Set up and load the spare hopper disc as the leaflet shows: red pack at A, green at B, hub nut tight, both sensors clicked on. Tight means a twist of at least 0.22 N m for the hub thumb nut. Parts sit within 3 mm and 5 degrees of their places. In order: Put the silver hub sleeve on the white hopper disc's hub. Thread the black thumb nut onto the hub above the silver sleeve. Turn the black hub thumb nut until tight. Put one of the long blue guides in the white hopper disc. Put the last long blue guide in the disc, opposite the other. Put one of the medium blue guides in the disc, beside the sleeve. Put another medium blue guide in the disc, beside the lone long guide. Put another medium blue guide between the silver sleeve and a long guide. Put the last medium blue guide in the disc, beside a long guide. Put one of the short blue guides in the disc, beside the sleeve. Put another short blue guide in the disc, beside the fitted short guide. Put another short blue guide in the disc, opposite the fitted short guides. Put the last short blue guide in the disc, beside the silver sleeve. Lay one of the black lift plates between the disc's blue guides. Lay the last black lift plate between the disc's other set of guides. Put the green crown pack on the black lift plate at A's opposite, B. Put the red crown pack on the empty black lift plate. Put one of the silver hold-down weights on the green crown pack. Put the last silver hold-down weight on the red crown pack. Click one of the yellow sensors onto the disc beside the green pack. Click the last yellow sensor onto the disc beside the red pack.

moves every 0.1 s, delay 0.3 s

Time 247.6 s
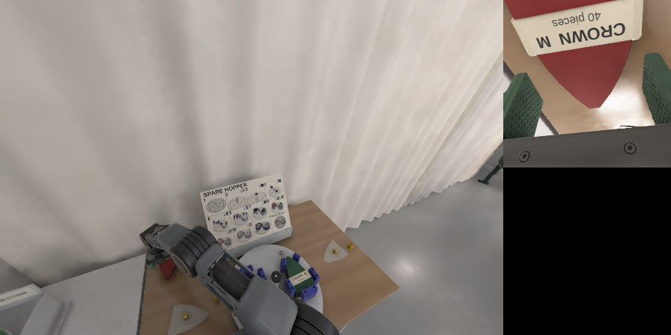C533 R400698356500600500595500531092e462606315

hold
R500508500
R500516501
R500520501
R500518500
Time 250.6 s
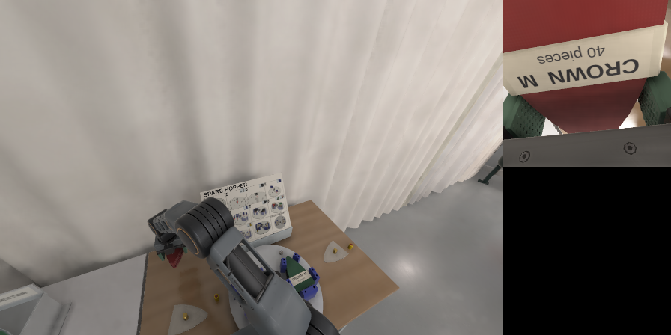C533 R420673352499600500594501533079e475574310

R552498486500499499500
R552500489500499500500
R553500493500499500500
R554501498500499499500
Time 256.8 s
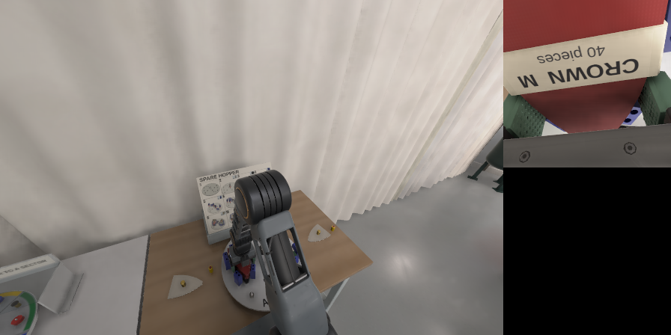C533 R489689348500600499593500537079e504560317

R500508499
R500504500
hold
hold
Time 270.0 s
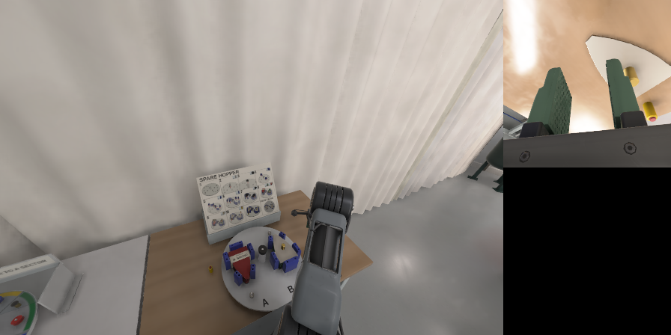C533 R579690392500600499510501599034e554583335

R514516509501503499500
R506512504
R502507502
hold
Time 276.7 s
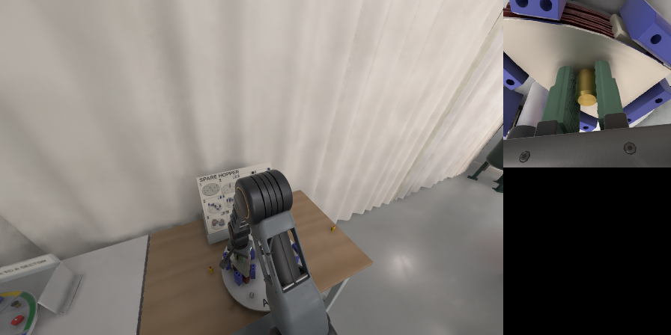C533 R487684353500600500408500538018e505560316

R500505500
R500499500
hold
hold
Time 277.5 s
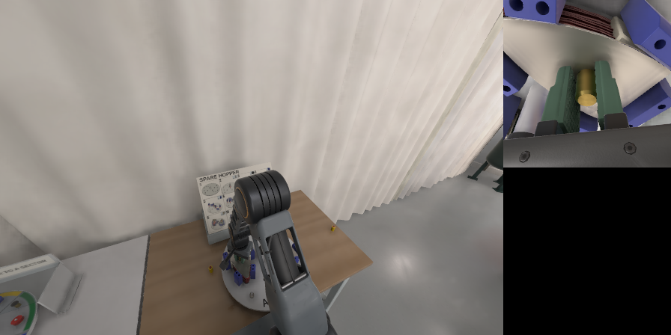C533 R487686353500600500408500538018e504561318

R500500499500500500512
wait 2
R500500500
hold
R500497500
R500488500
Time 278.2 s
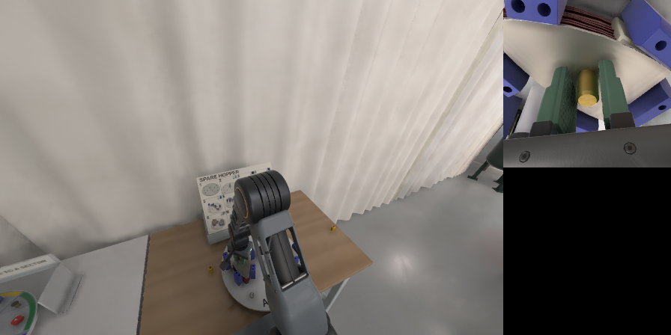C533 R487686353500600500408500538028e504561318

R498478500
R493469499
R484471499500499500505
R468486499500498500500
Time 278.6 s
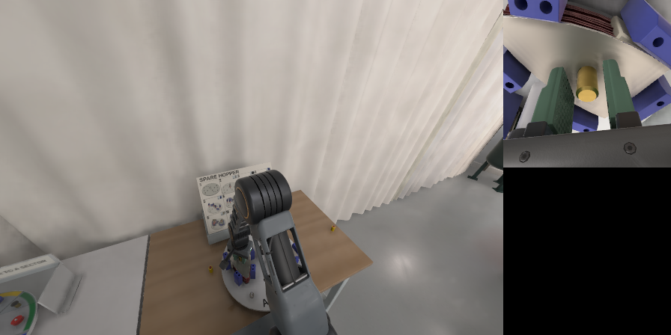C533 R487684353500600500408500538030e505559316

R456502500500497500500
R452512499500497500500
R454517499500497500500
R456522498500497500500
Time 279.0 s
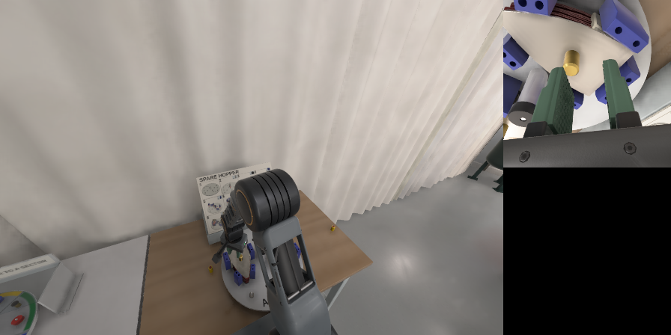C533 R479673353500600500407500537030e504555309

R462527499500497501500
R474532500500497501500
R485534501
R494530500
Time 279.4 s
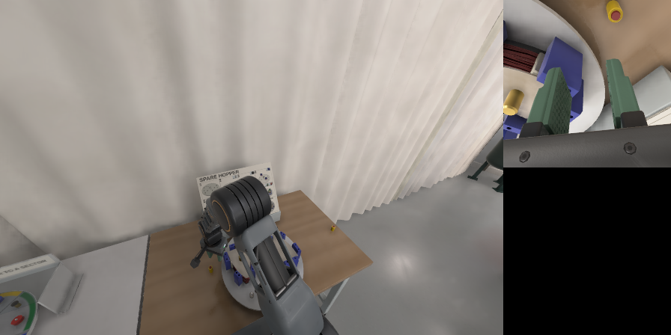C533 R459680352501600500405501533035e492563312

R499524500
R501518500
R500512500
hold
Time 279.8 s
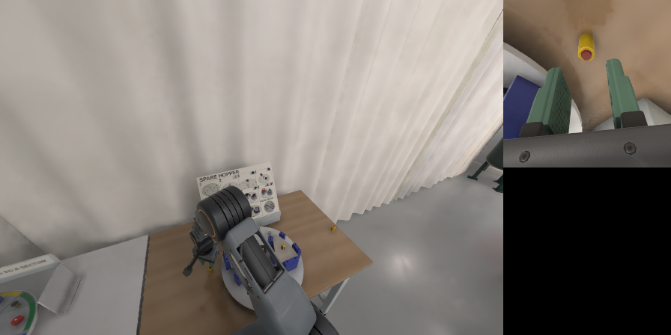C533 R451694352500600500405500530035e483573318

R500501500
hold
hold
R501507501
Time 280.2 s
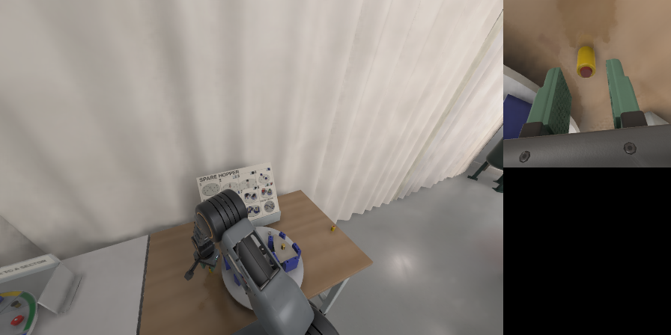C533 R451700352500600500405500530035e481577320

R502514501
R502516500
R501516500500499500500
R499513500
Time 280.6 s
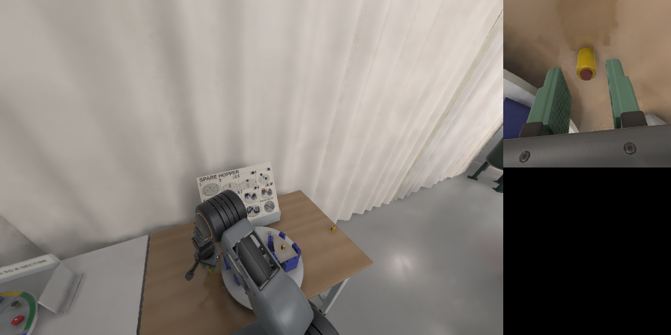C533 R451702352500600500405500530035e481578320

R499509500
R500504500
hold
hold
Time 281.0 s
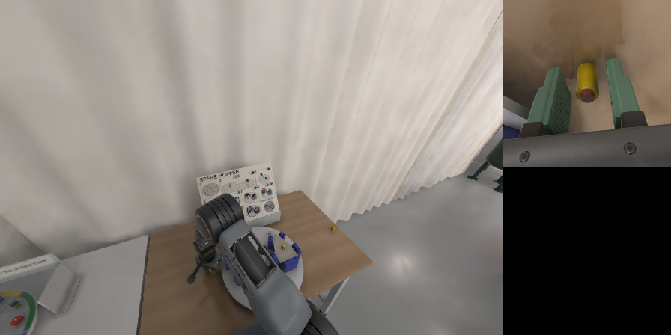C533 R451708352500600500404500529035e479583322

R500500500500500500474
hold
hold
hold
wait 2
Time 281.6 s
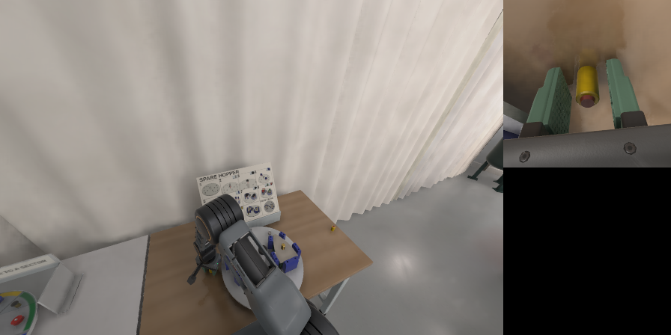C533 R451709352500600500404500529035e479584323

R500498500
R500490500
R501479500
R503468500500501500500
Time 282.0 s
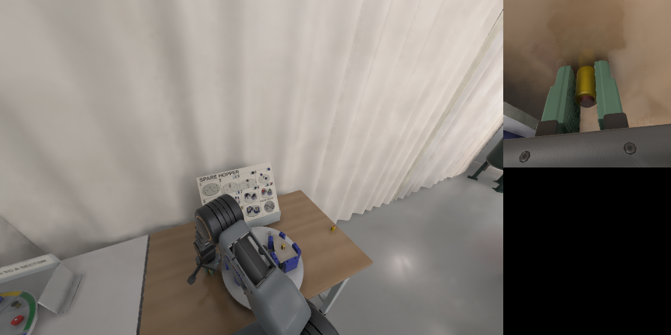C533 R451709352500600500404500529017e479584323

R504460504500502500500
R508458514500506500500
R513462524499510499500
R518471533499511499500
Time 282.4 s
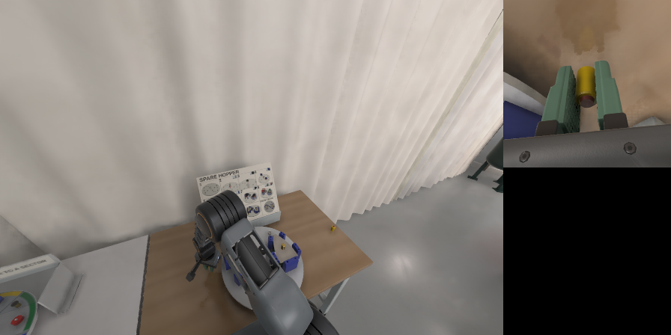C533 R452700352500600500405500530017e482577320

R523480537500511500500
R531487536500511500500
R538491534500511500500
R543493530501512500500
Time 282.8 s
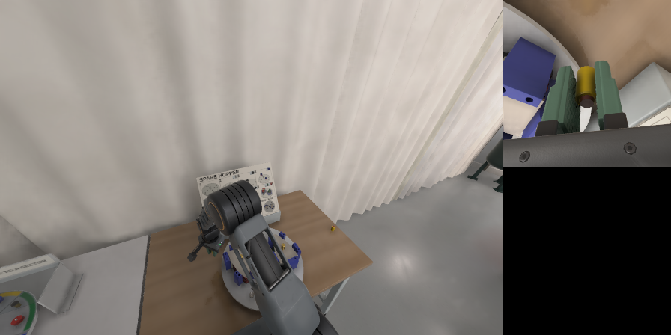C533 R457684362500600500409500542017e490569319

R545496524501512499500
R547498519500511499500
R547499516500511500500
R548500514500511500500
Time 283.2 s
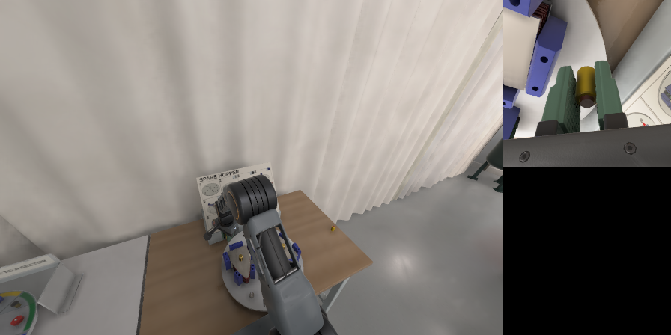C533 R473679377500600500418500557017e500568324

R548501513500511499500
R550503514500511499500
R549505516500511500500
R544508517500511500500
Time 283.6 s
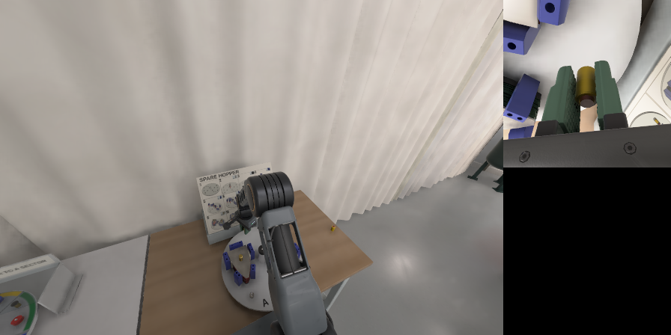C533 R495678385499600500429500570017e510568328

R536512517500509499500
R525517513501507499500
R516520508501505500500
R508518504
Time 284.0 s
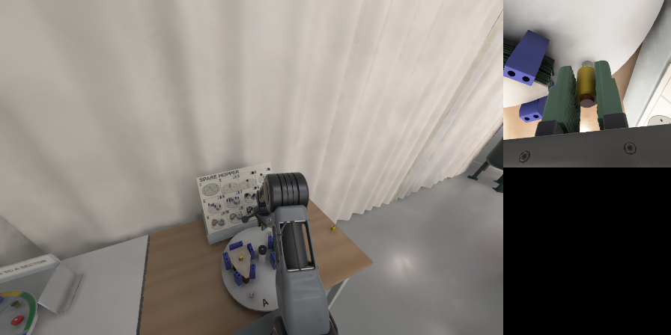C533 R516681392499600499442500582017e521571332

R502513501
R499507500
hold
hold
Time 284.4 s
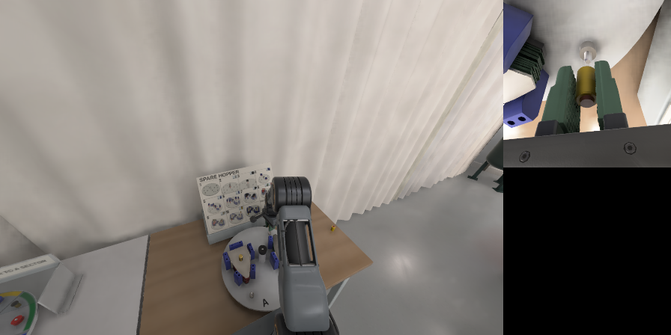C533 R524689396500600500449500586017e525577337

hold
R500500500
R500501501
R500503501
R500505500
R500506500
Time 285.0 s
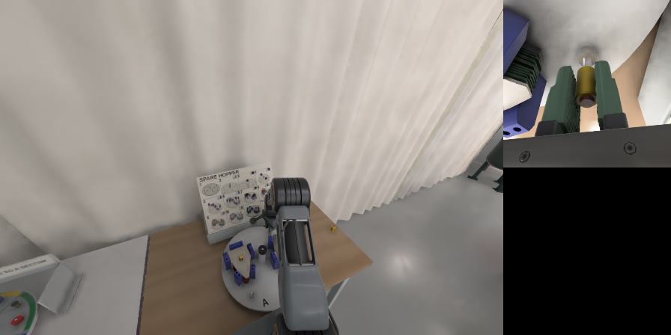C533 R524690396500600500449500586017e525578338

R500505500
R500505500
R500505499
R500507500
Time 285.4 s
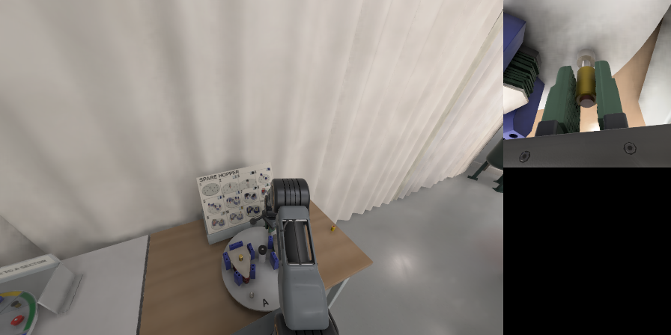C533 R524692396500600500449500586017e525580339

R500506500
R500505500
R500505500
R500505500
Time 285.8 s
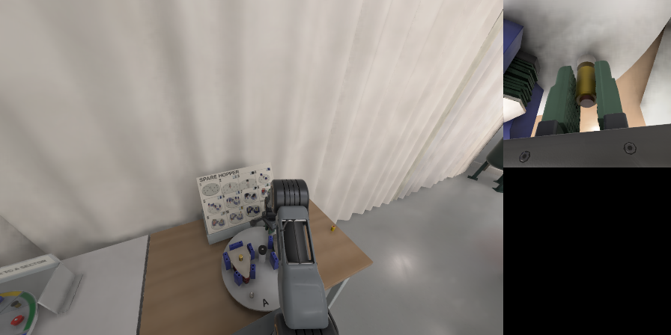C533 R524695396500600500449500586017e525581339

hold
hold
R500500501
hold
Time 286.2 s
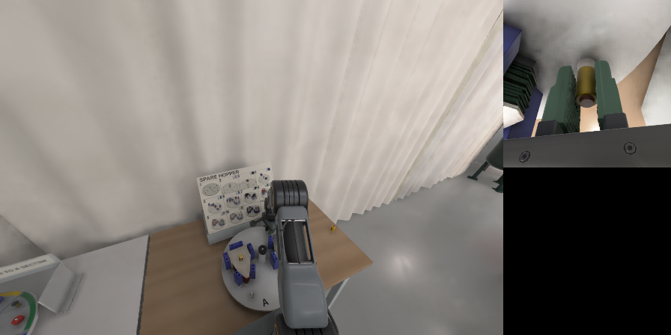C533 R524696396500600500449500586017e525582340

hold
hold
R500500501500500500515
R500500501500500500513
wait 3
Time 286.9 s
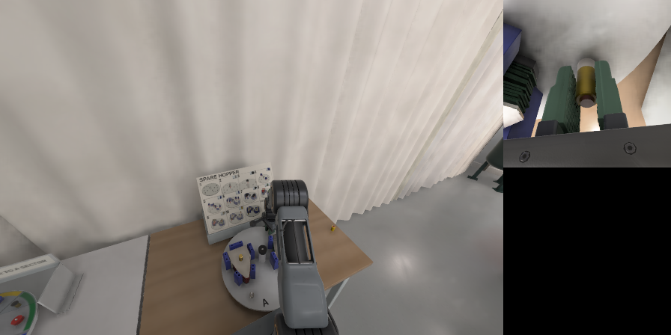C533 R524696396500600500449500586017e525582340

hold
R500497499
R500490499
R500479499
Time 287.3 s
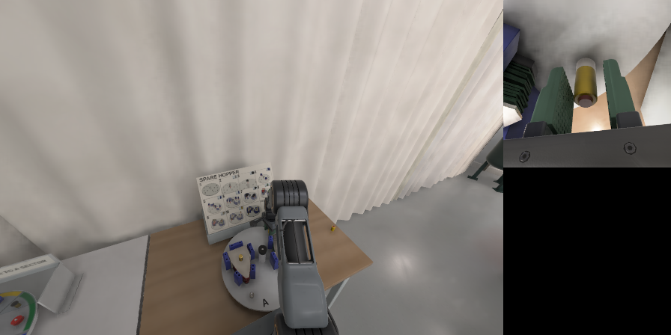C533 R524696396500600500449500586030e525582340

R500465499
R507460498500500500505
R522470497
R537485497499501500500
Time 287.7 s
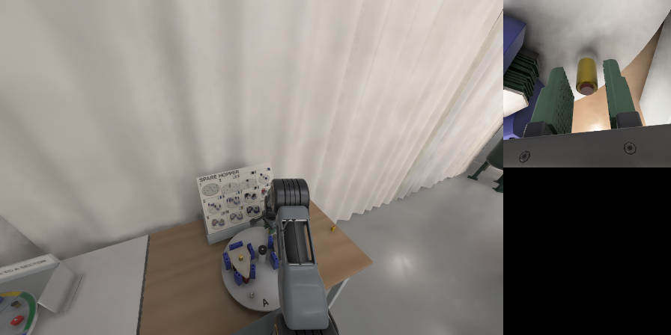C533 R524691396500600500449500586030e525579338

R546497497
R550504496500501500500
R551507496500502500500
R552508496
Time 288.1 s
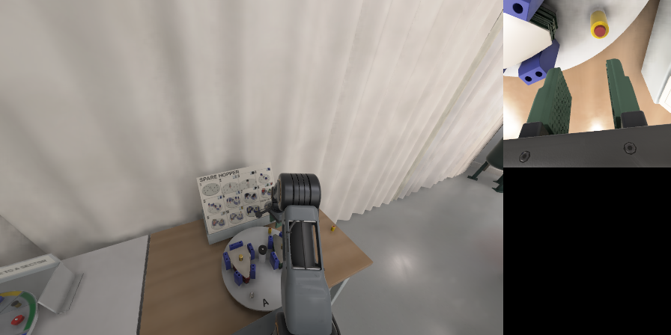C533 R533678395500600500449500586035e529571332

R552507496500501499500
R551506496
R549506496500502500500
R548508495500502500500
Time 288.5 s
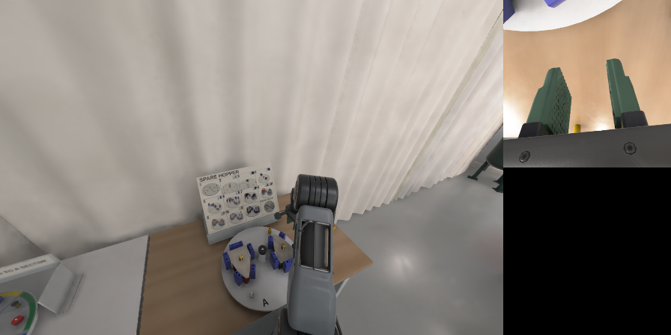C533 R556681393499600499451500587035e541573332

R549509494
R550510494500501499500
R550509495500502499500
R550508495
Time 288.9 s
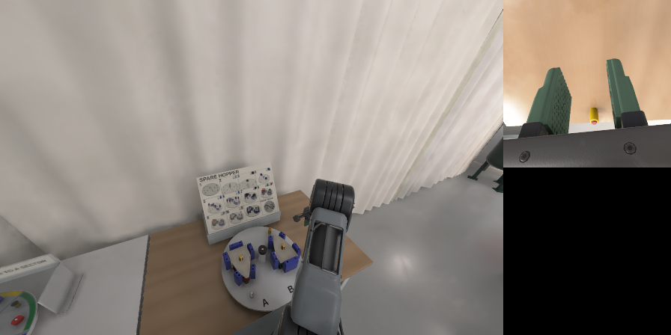C533 R578684391499600499453500588035e552578332

R551508494500501500500
R549508495
R545508496501501499500
R539509497501502499500
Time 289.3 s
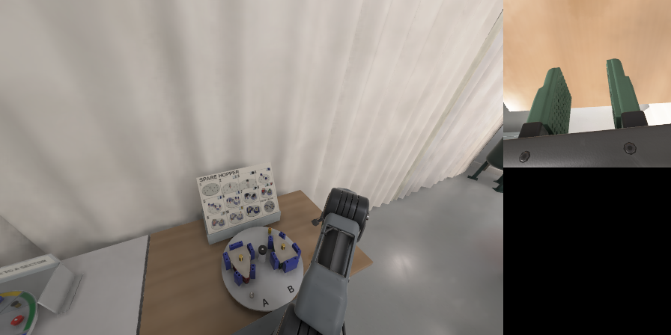C533 R600688388500600499454501589035e564587331

R531511497
R523512498
R513511499
R506509500
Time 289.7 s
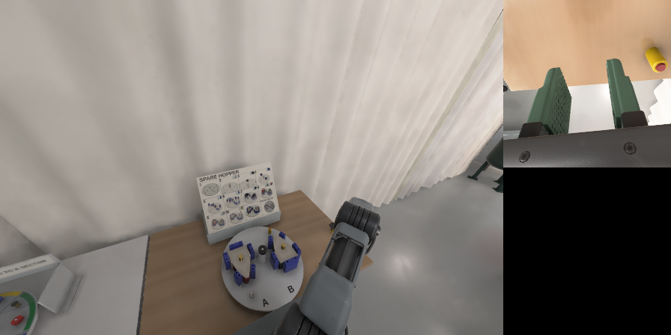C533 R621691386500600500456500590035e574599330

hold
hold
hold
hold
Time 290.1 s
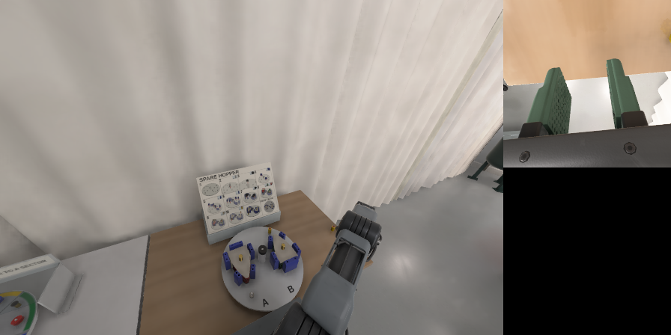C533 R627696385500600500456500590035e577607329

hold
B507500500
B521500500
R500501502 B536500500
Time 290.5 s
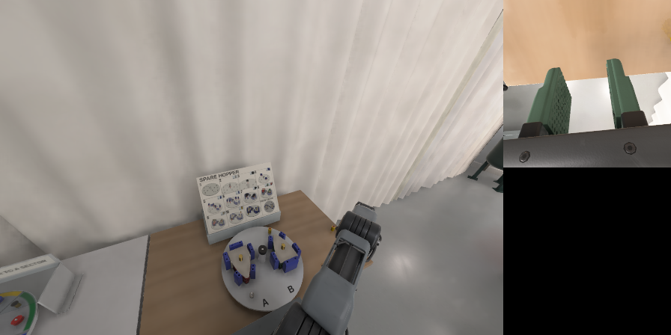C533 R627696385500600500456500590035e577607329

B545500501
B545500501
B537500500
B523500500
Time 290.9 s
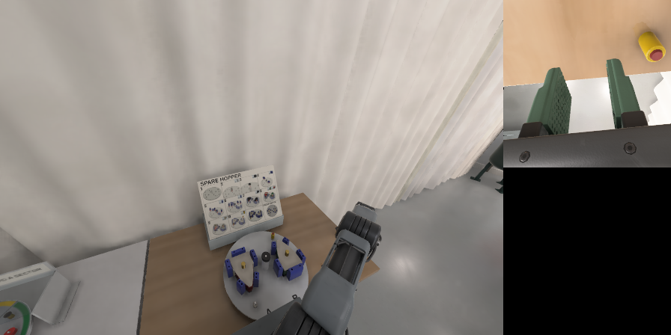C533 R628697385500600500456500590035e578607327

hold
hold
hold
R499500501
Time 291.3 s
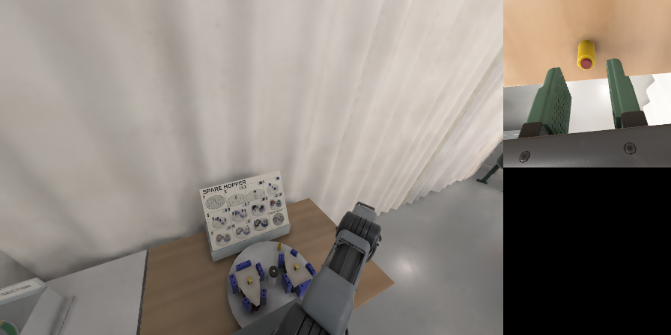C533 R628697385500600500456500590035e578608328

hold
hold
hold
hold
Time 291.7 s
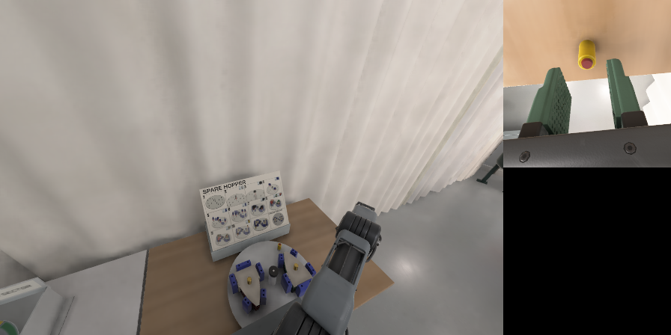C533 R628697385500600500456500590035e577608329

R501510500
R501519499
R501523499
R500522500
R499518500
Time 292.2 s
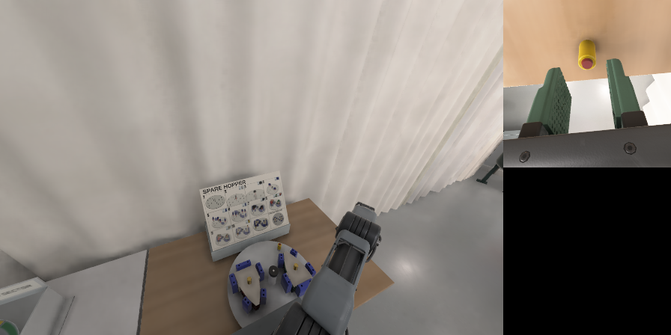C533 R628698386500600500456500590035e578609330

R499512501
R500506501
hold
hold
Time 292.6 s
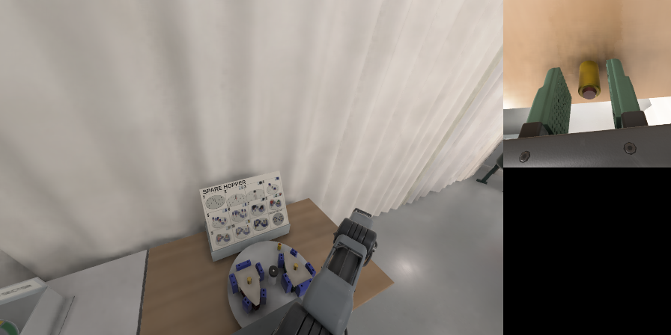C533 R628707385500600500456500590035e578617330

R500500499500500500474
hold
hold
hold
hold
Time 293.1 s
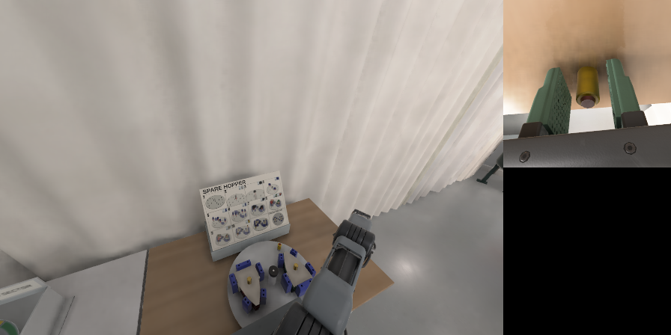C533 R628709385500600500456500590035e578618330

hold
hold
hold
R499498500
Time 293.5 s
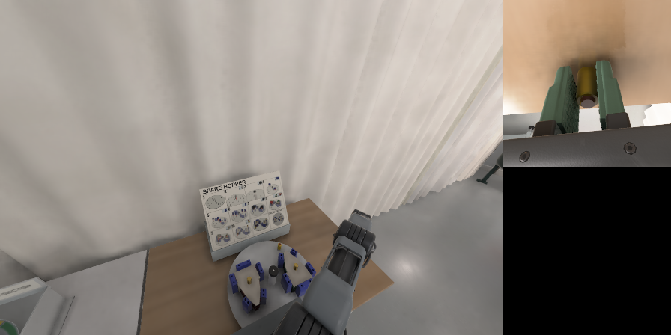C533 R628709385500600500456500590018e578618330

R499490500
R497481500
R485476497500501500500
R471476493500502500500
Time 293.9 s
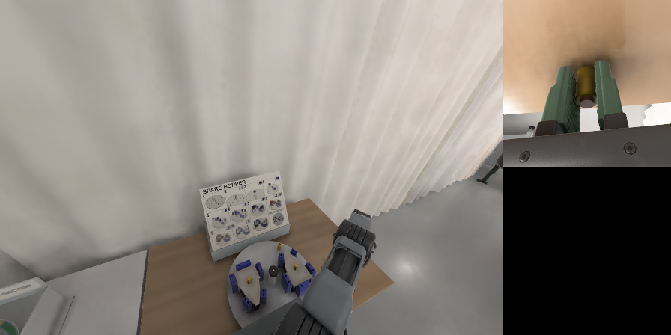C533 R628708385500600500456500590017e578618330

R462479490500503500500
R457483489499503500500
R455484488499503501500
R455484487500503501500
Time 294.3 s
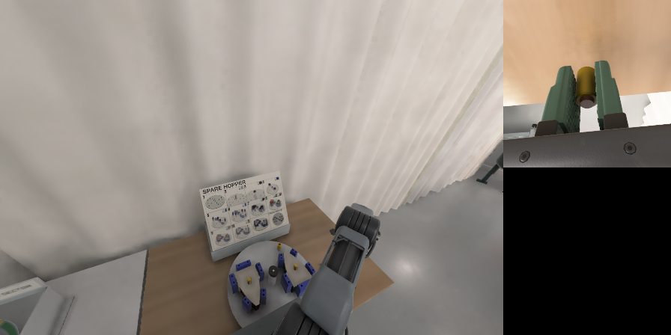C533 R619698383501600501458500591017e575603330

R455485487500503500500
R456486488499503500500
R459488489499503501500
R463491490500503501500
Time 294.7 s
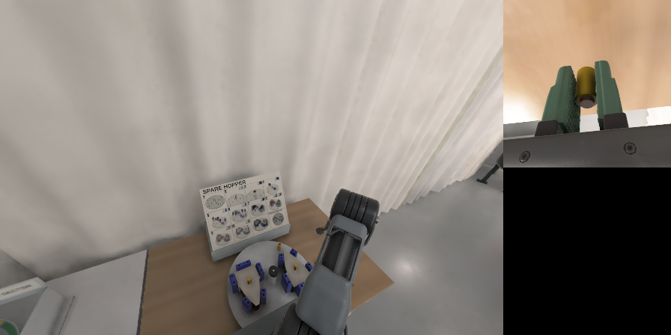C533 R599691378501600501462500593017e566584328

R469495491
R474500493500502500500
R483505496
R492507498
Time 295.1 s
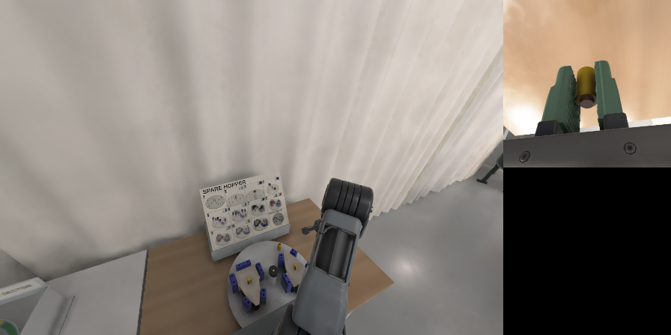C533 R582686373501600500466500594017e556572325

R497505499
hold
hold
hold
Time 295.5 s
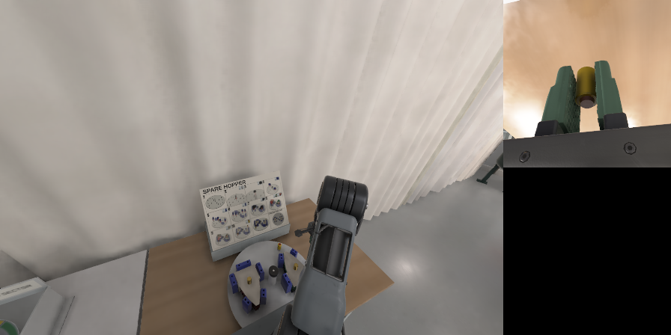C533 R575688371501600500468500595017e552570325

hold
B492500500
B479500500
B465500500
B454500500
